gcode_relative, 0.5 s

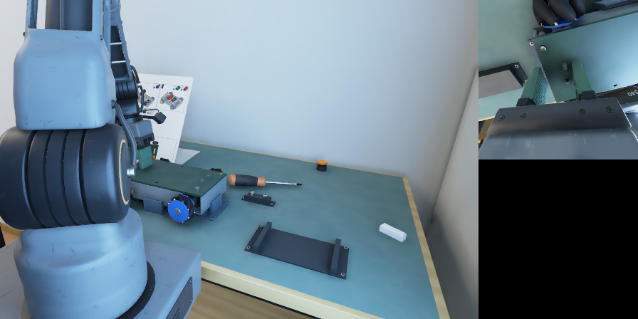R 428 168 78, -2 -15 -99, -12 -98 15, 42. Base. Camera -190 -256 362, 91 23 -35, 26 -97 3

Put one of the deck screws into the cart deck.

G91 G1 X-3.4 Y-10.3 Z31.9 A1.1 B-0.1 C0.0 S42.3
